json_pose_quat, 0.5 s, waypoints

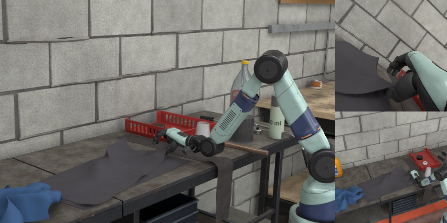R 571 -314 938, 59 -49 -64, 49 -41 77, 34, tips 15 22 125, 23 72 125, 6 71 125, -10 40 66, -21 39 59. Camera 687 1647 1524, -7 -97 -22, -100 7 2
{"arm": {"position": [0.571, -0.314, 0.938], "rotation": [0.383, 0.821, 0.384, 0.180], "gripper": 0.034, "thumb": [0.015, 0.022, 0.125], "index": [0.023, 0.072, 0.125], "middle": [0.006, 0.071, 0.125], "ring": [-0.010, 0.040, 0.066], "little": [-0.021, 0.039, 0.059]}}

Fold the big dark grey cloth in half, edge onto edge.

{"arm": {"gripper": 0.013, "thumb": [0.015, 0.034, 0.125], "index": [0.023, 0.061, 0.126], "middle": [0.006, 0.061, 0.125], "little": [-0.020, 0.039, 0.060]}}
